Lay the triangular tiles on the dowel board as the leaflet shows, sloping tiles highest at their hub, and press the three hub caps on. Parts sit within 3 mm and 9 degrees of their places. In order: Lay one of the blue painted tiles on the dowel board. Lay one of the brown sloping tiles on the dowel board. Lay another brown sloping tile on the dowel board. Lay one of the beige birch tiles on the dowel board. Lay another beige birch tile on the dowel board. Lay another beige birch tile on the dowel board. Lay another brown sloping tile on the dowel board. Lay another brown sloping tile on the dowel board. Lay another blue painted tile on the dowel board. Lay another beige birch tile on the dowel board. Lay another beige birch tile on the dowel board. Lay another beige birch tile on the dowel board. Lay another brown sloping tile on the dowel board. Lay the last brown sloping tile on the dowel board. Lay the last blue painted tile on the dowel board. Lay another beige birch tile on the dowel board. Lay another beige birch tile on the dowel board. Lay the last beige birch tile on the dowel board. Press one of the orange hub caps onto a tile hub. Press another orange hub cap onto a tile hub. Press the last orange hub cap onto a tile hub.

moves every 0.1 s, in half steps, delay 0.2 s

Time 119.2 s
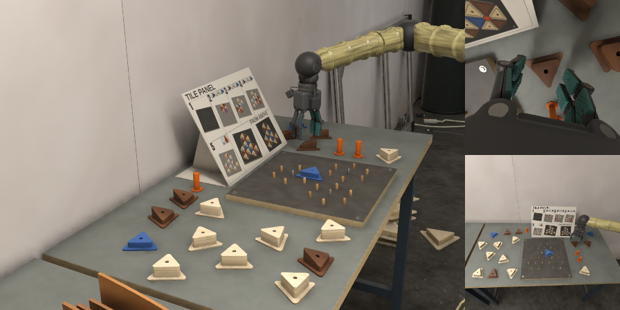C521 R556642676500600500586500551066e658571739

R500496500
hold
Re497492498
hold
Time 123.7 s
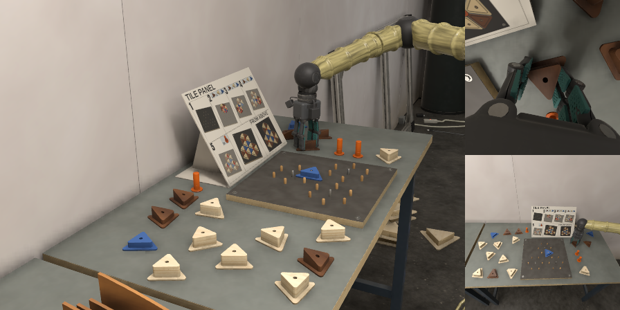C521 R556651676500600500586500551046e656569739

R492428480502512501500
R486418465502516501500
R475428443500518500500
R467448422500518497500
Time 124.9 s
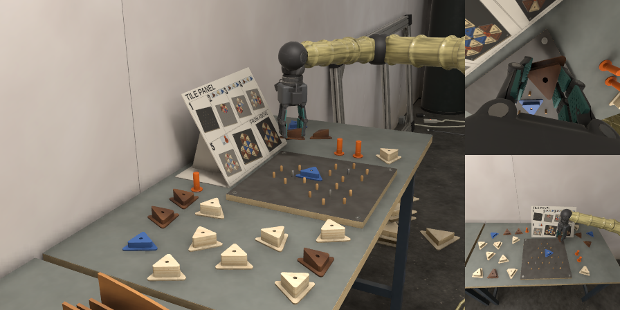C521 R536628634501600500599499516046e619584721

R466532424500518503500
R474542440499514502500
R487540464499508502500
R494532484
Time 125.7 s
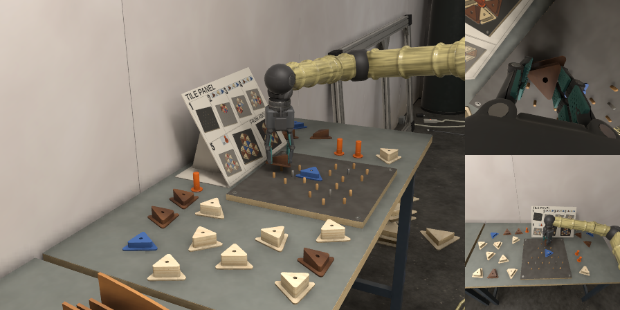C521 R527640616500600500600500502046e605592708

hold
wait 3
R503498500
hold
hold
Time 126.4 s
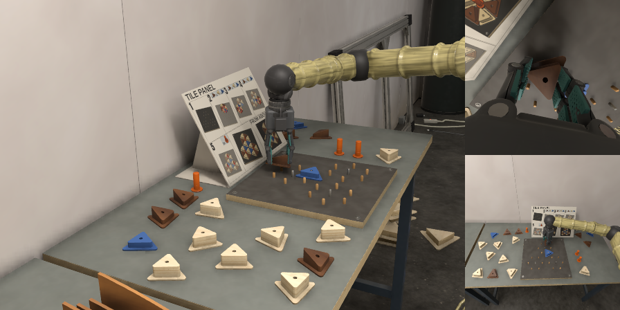C521 R528640616500600500600500501046e605592708

hold
R503504500500498500500
R504508498e503510500
R504512498
R501516498
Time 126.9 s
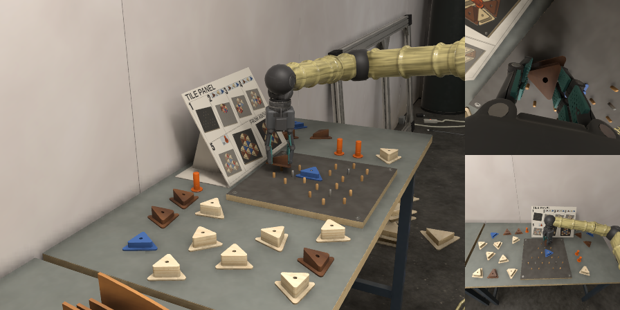C521 R528641616500600500600500502046e606593708

R500516500
R500516500
R501516498
R501512498
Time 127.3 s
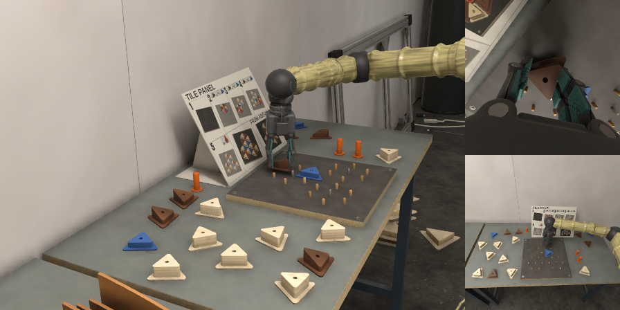C521 R528644616500600500600500502046e606594708

R501506498
hold
hold
R501500498500500500510
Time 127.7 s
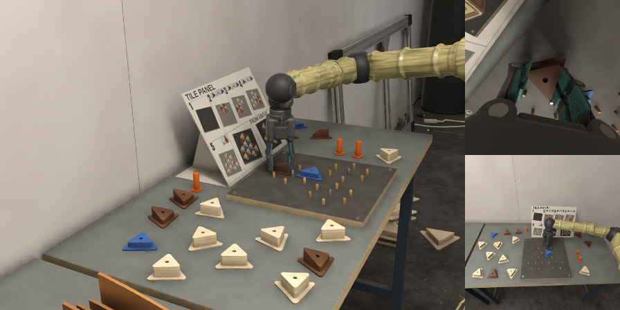C521 R528646616500600500600500502046e606594708

R501500498500500500508
hold
hold
hold
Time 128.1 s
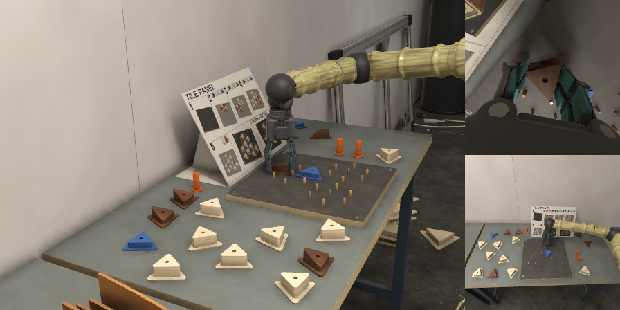C521 R528646616500600500600500502056e606594708

hold
hold
hold
hold
hold
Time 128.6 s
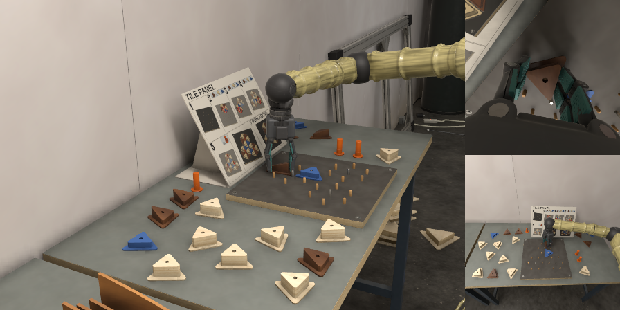C521 R528646616500600500600500502054e606594708

R500476500
R502450504e499490502
R513438524500502500500
R527440549500506500512
R537454573500508500500
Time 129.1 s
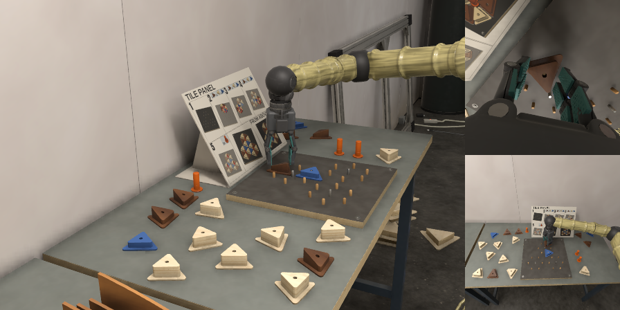C521 R529638618500600500600500501054e607591710

R542476586501508498500e568472556
R538490591501508498500e574476555
R534496593500508500500
R535496596500510500500
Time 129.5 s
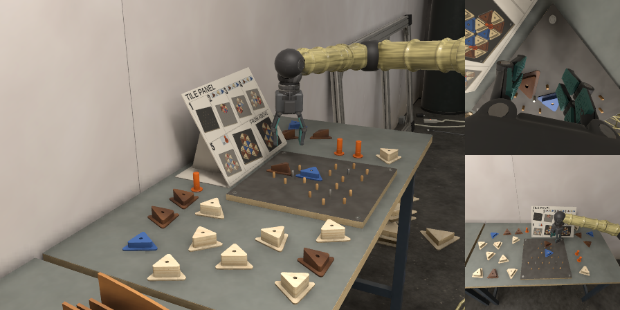C521 R538631636500600500600500495066e622584722

R533496599501510498500
R525498599501508498500
R519500597500508500500
R515500599500508500500
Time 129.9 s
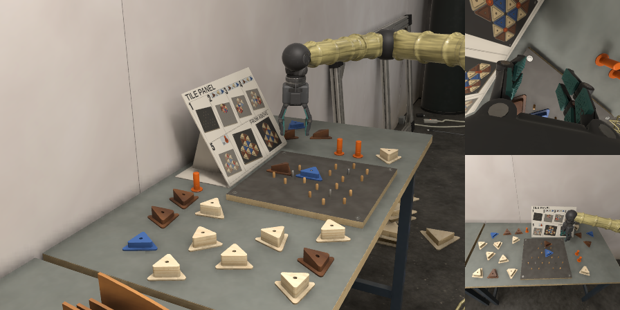C521 R545631661500600500599500487066e639576732

R511498601500508500500
R505498599500508500500
R500500600500508500500
R494506599500508500500
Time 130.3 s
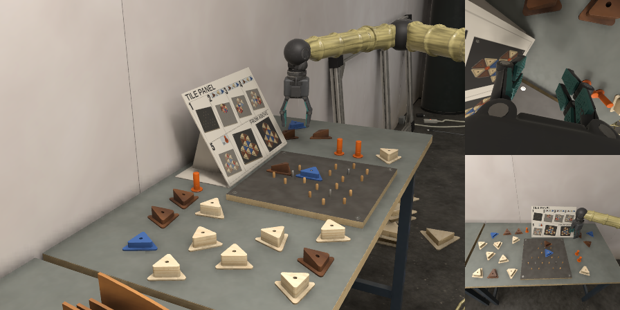C521 R547631681500600500598500482066e653569738

R489514595503508500500
R486528581503508500500
R488540562502508501500
R492540536
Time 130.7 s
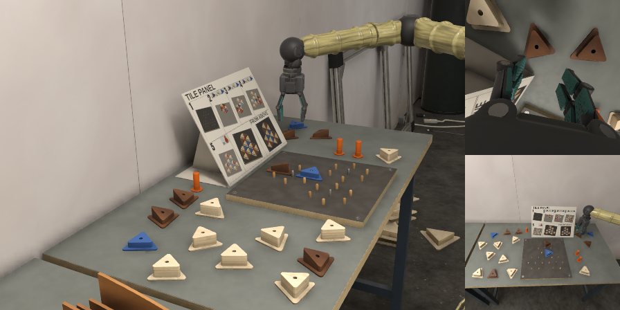C521 R544636703501600500597499475066e658567739

R496532512
R501516498
hold
R501494491
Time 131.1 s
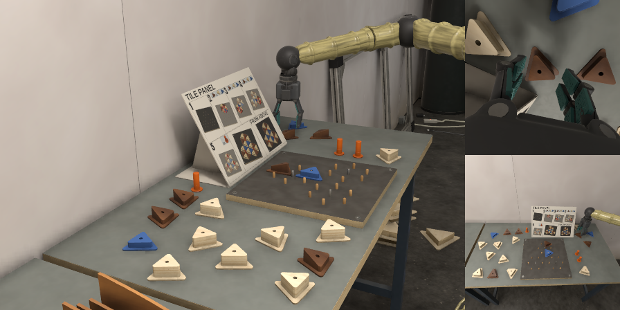C521 R543643708500600500597500474066e659567739

hold
hold
R503496490
R503496490
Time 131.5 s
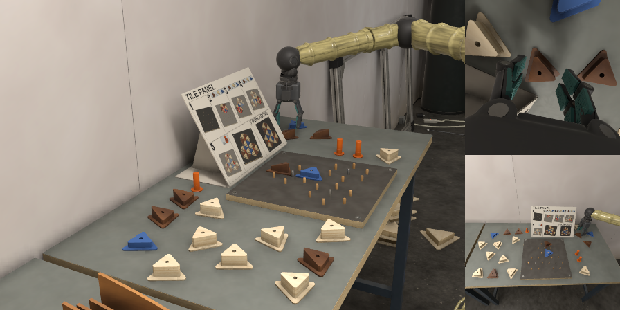C521 R543642708500600500597500474066e659567739

R504496488
R502498487
hold
R501500496
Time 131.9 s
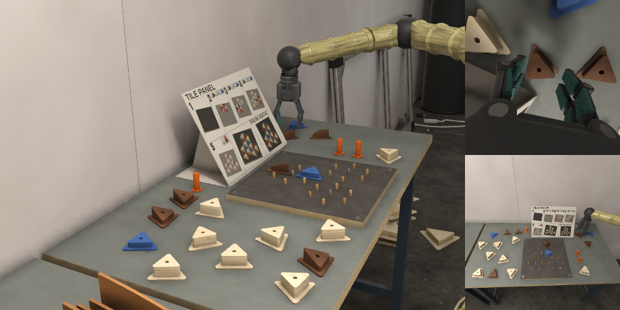C521 R543642706500600500597501474066e658567739

hold
hold
hold
hold
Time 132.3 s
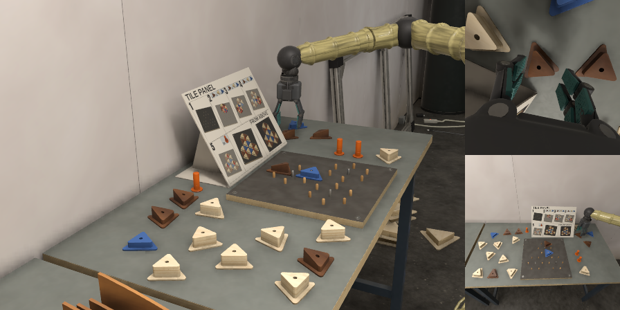C521 R543641705500600500597500474066e658567739

hold
hold
hold
hold
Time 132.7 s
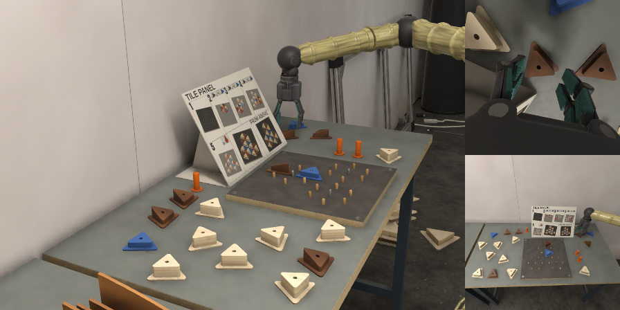C521 R543641705500600500597500474066e658567739

hold
hold
hold
R500500497
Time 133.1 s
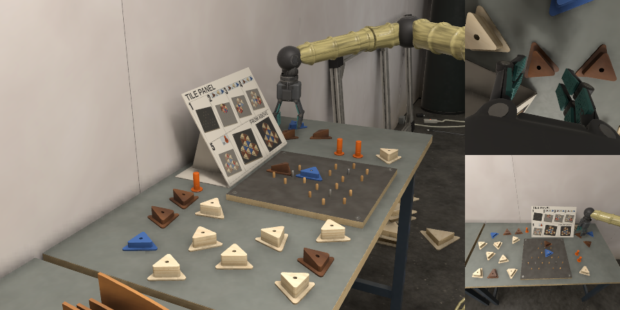C521 R543641705500600500597500474066e658568739

hold
hold
hold
hold
hold
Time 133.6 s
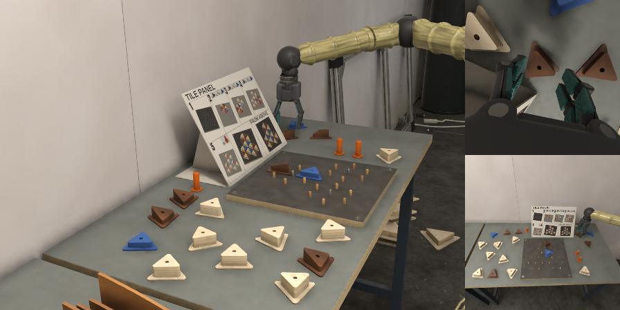C521 R543642705500600500597500474066e658568739

hold
hold
hold
hold
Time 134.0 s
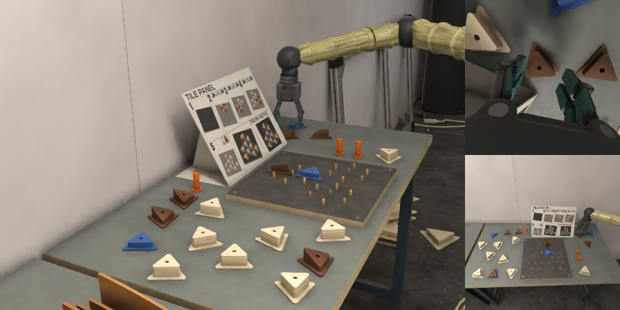C521 R543642706500600500597500474066e658568739

hold
hold
hold
hold
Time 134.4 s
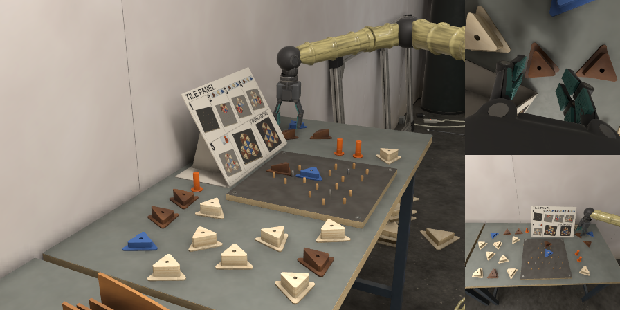C521 R543641705500600500597500474066e658568739

R500516497
R500532497
R500538497
R500532500
R501522498
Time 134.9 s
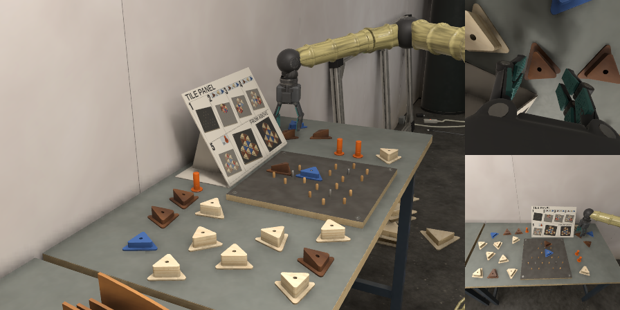C521 R543646705500600500597500474066e657568739

R501512498
R501506498
hold
R501502498500500500468
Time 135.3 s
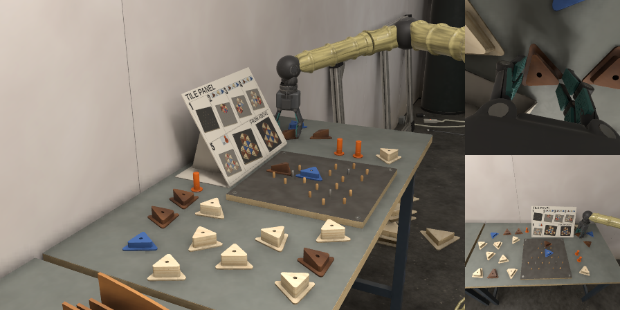C521 R543650706500600500597500474066e657569739

hold
hold
hold
hold
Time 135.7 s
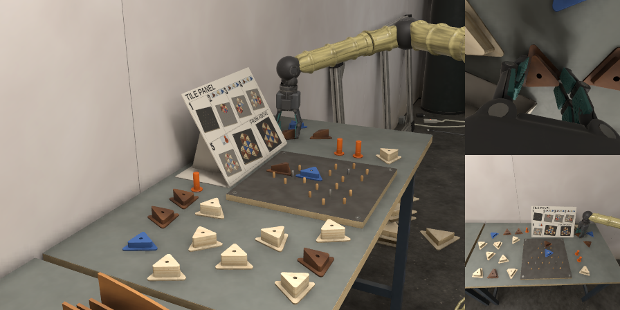C521 R543650706500600500597500474047e657569739

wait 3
R500502500
R499504504
R499504504
hold
hold
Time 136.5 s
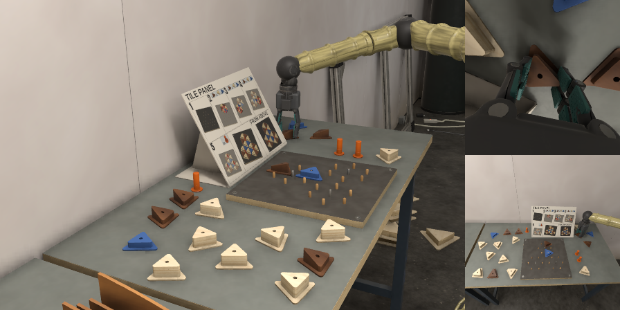C521 R543650706500600500597500474047e657569739

R500480500500496500500
R501452496500490500500
R502428480500480500500
R505416459500472500500
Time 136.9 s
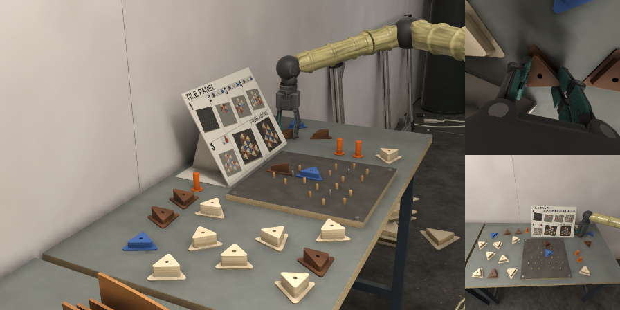C521 R543645706500600500597500477047e658568739

R506426433501470498500
R507444411501470498500
R507464397501468498500
R506480391498468499500
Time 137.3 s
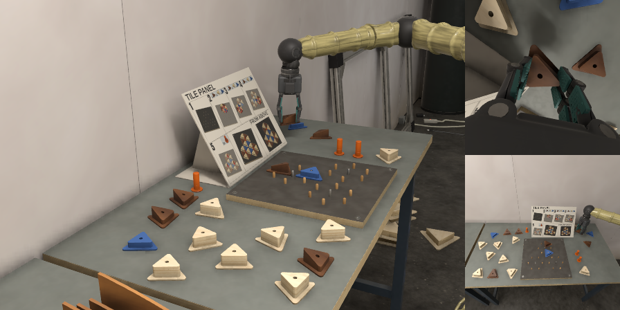C521 R544630693500600501600500499047e656568738

R504492390498470499500
R500498390500470500500
R499502391500470500500e449520478
R497502394498470499500e449528476
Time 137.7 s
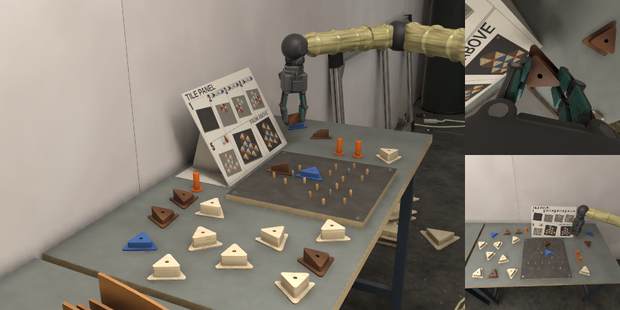C521 R545627673500600500598500520047e645571735

R494502398498470499500e444524475
R493504399498468499500e442518471
R489502401500468500500e433524462
R487506405500470500500
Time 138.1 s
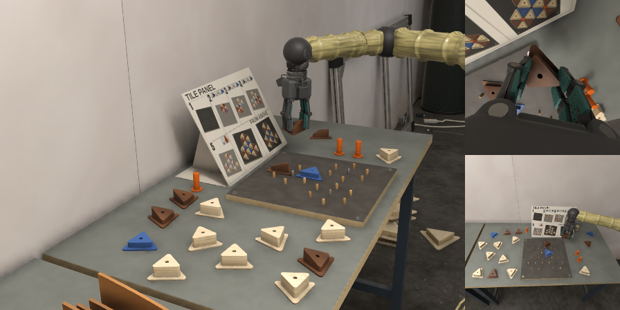C521 R544627649500600501591500542047e631576728

R482504404497470500500
R480498397497470500500e427520448
R479498394500470500500e424526441
R478500393500470500500e426526438
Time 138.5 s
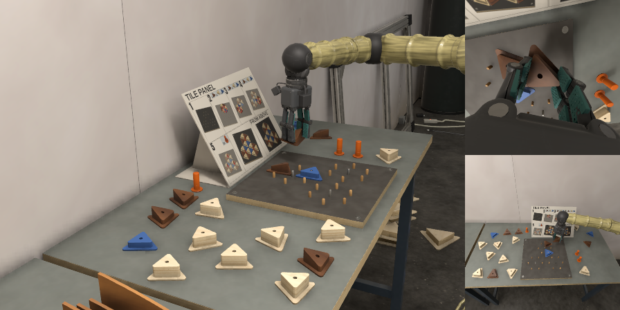C521 R540628627500600500578500563047e615581718

R474506398500470500500e429518435
R471516406499470502500e434518434
R475530418499472502500e447524440
R480542434499476502500e460526449
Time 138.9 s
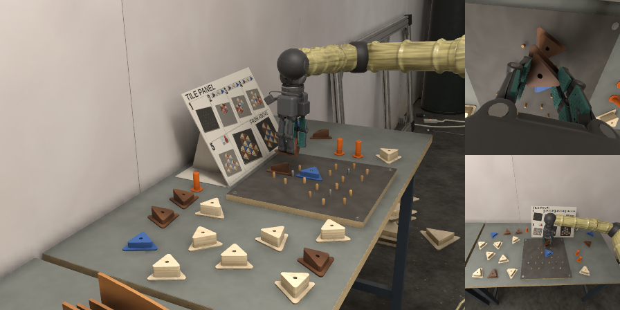C521 R534629602500600500559500581047e599586703

R489542460499484502500e479522471
R496534485
R500520497
R501506498
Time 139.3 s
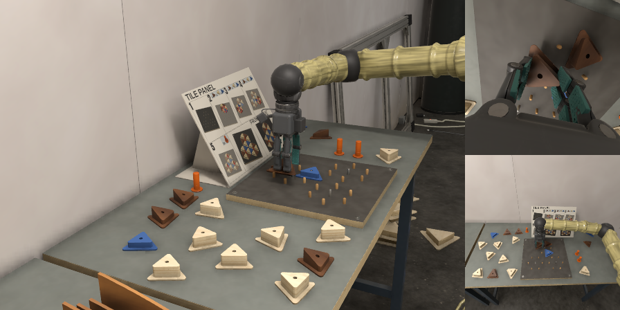C521 R531637593500600500549500587047e593591696

hold
hold
hold
hold
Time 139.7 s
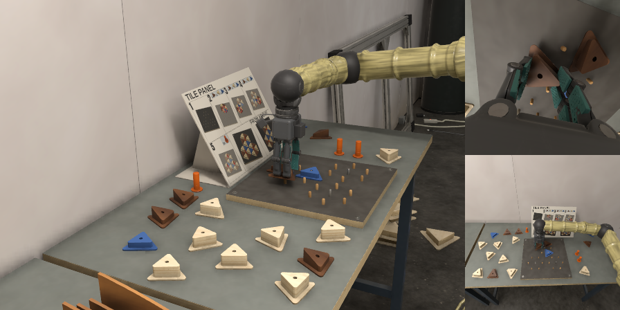C521 R531639592500600500549500587047e593591696

R502498501
R502498501
R502498501
hold
hold
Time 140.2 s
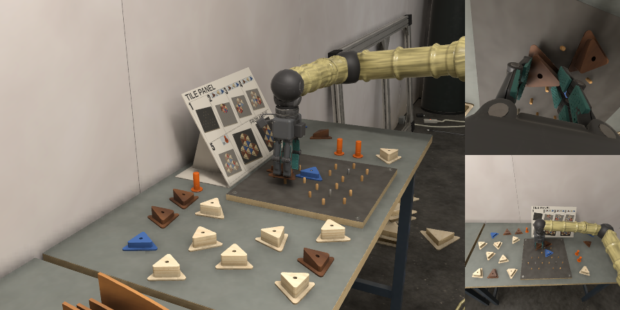C521 R531639593500600500549500587047e593591696

hold
R503506500502498501500
R504512501
R503514500
R501516498
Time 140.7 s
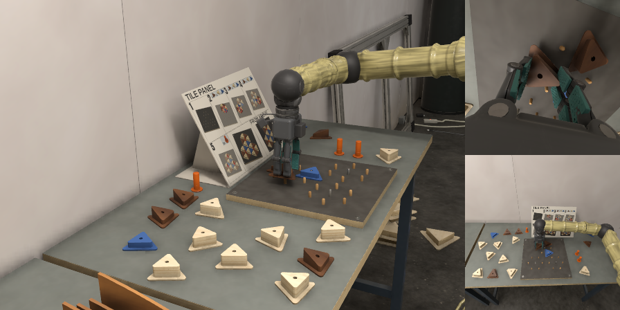C521 R531640593499600500548500588047e594591696

R501516498
R501516498
R501514498
R500512500
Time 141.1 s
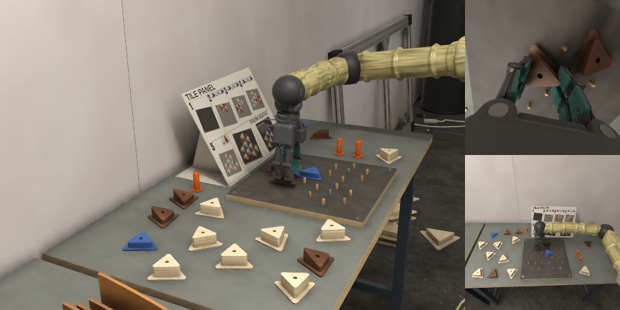C521 R531643593500600500548500588047e594592696

R500506500
hold
hold
R501502498500500500510
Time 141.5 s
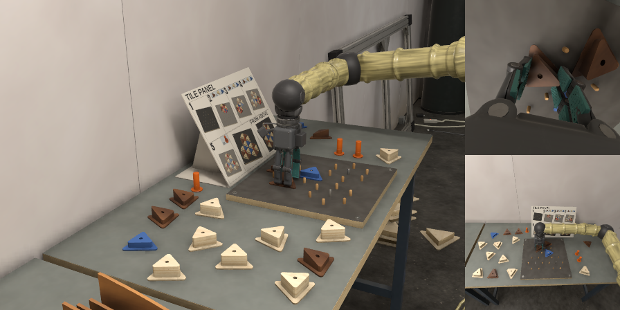C521 R531645593499600500548500588047e594592696

R501502498500500500506e501510498
hold
hold
hold
hold
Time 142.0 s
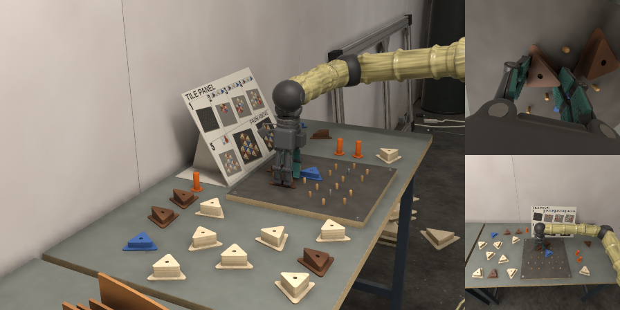C521 R531646593499600500548500588053e594594696

hold
R500474500
R498448496
R478436479500496500500e476480475
R456438459500492500513e459488451
R436458442500490500500e449490434
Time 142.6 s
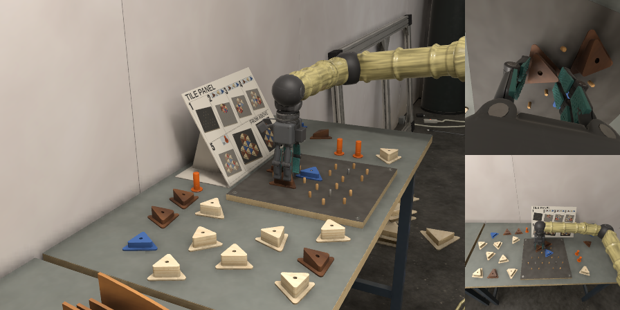C521 R530637591499600500547500588053e592590694

R427480433500488500500e443496418
R422492430500488500500e447500416
R422498430500488500500e451500414
R422500430502490501500e453494410
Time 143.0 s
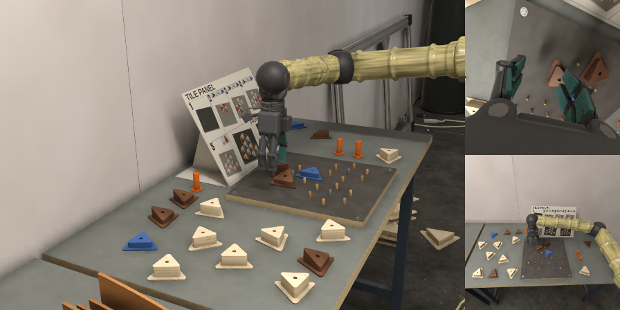C521 R514630578500600500539500592066e580589678

R422500427500490503500e457494408
R422500427500488503500e463494407
R422500430500488503500e465494401
R421500429500490503500e470488400
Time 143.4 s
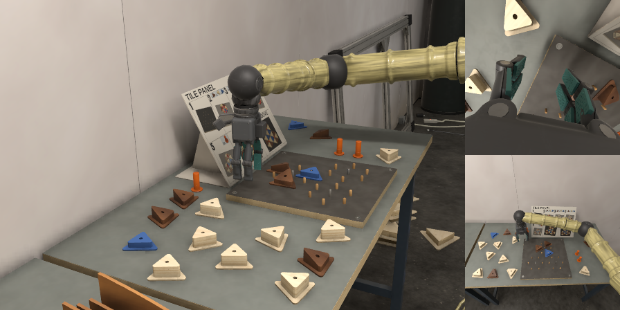C521 R499630564501600500532500595066e570588657

R421502429500490503500e472486391
R421502429499488504500e475486387
R422502430499488504500e482480384
R429504435500490503500e490478383
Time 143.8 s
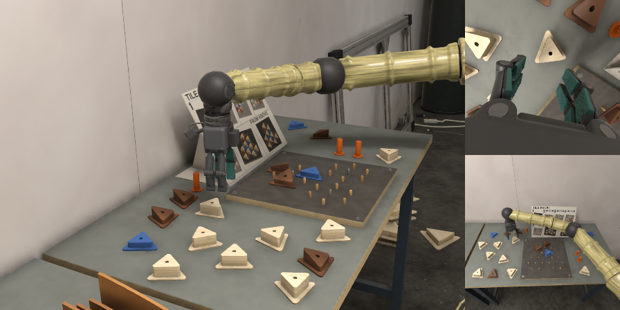C521 R479630547501600500523500597066e564585632

R436504442500492503500e496482384
R452508456
R470510474499498504500
R485506490
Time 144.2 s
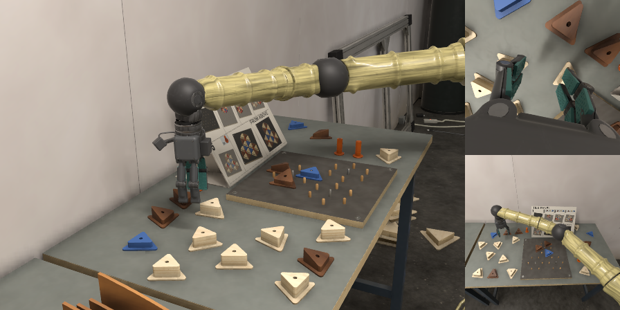C521 R466631534502600500517500599066e562581606

hold
R500500497
R500500497502500501500
R500500500
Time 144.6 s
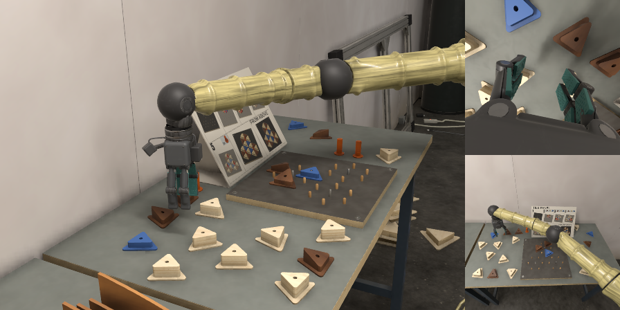C521 R464632533500600499517501599066e562580603

B501500502
B508500512
B519500528
R497504490 B528501542
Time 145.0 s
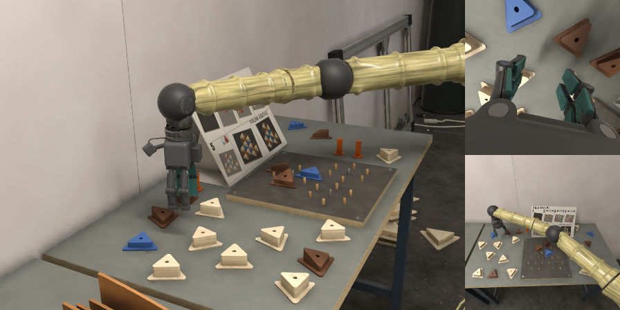C521 R464632532500600500516500599066e560580600

R497506490 B531501548
B526501541
B516501525
R505492506
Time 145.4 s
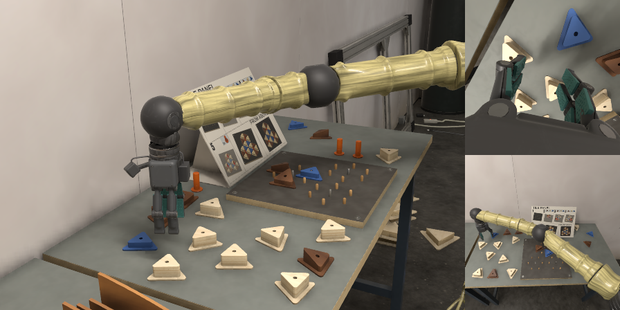C521 R458633495500600500504500600066e545580575

R505492511
hold
hold
hold
